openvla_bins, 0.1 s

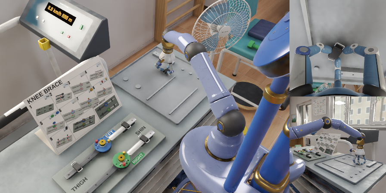R 129 -154 1714, -1 69 72, -45 -65 62, 30, tips 0 -25 132, 19 11 132, -19 11 132. Base. Camera 1138, 1 -69 -72

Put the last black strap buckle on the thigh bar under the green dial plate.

128 125 124 128 128 128 27 128 128 128 128 128 128 128 128 128 128 128 128
